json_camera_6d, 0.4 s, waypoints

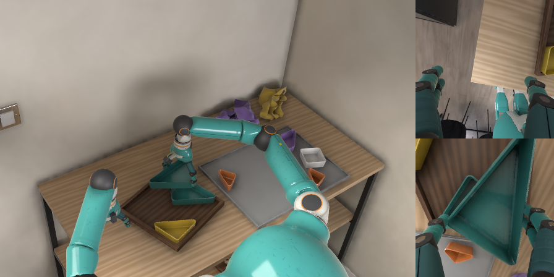R -102 132 1923, -8 76 65, -76 -47 45, 116, tips 0 -67 146, 12 66 147, -12 66 147. L -300 295 1560, -7 76 65, 70 -42 57, 126, tips 0 75 145, 12 -74 147, -12 -74 147. Base. Camera 1469, 7 -76 -65
{"right": {"position": [-0.102, 0.132, 1.923], "rotation": [-0.649, 0.457, -0.608, -0.757, -0.470, 0.454], "gripper": 0.116, "thumb": [0.000, -0.067, 0.146], "index": [0.012, 0.066, 0.147], "middle": [-0.012, 0.066, 0.147]}, "left": {"position": [-0.300, 0.295, 1.560], "rotation": [-0.708, -0.498, 0.501, 0.703, -0.424, 0.571], "gripper": 0.126, "thumb": [0.000, 0.075, 0.145], "index": [0.012, -0.074, 0.147], "middle": [-0.012, -0.074, 0.147]}, "base": [0.000, 0.000, 0.000]}

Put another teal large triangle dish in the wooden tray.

{"right": {"position": [-0.180, 0.158, 1.897], "rotation": [-0.595, 0.486, -0.641, -0.799, -0.443, 0.406], "gripper": 0.101, "thumb": [0.000, -0.032, 0.149], "index": [0.012, 0.038, 0.150], "middle": [-0.012, 0.039, 0.150]}, "left": {"position": [-0.300, 0.295, 1.560], "rotation": [-0.708, -0.498, 0.501, 0.703, -0.425, 0.571], "gripper": 0.126, "thumb": [0.000, 0.075, 0.145], "index": [0.012, -0.074, 0.147], "middle": [-0.012, -0.074, 0.147]}, "base": [0.000, 0.000, 0.000]}
